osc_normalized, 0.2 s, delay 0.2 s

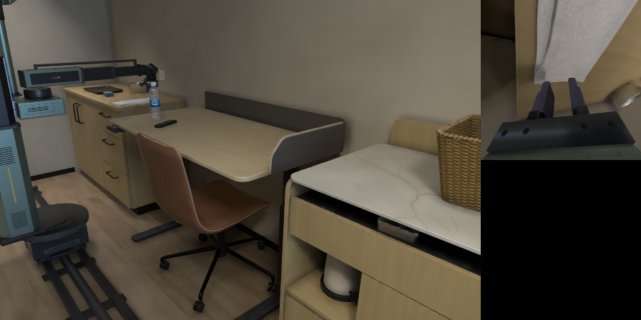R 834 165 508, 7 40 -91, -49 81 32, 28. Base. Camera -420 -2339 915, 61 72 -33, 76 -65 0

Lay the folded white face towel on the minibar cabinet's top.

[-0.241, 0.054, -0.021, -0.036, 0.110, -0.535, 0.25, 0.000, 0.000, 0.000]
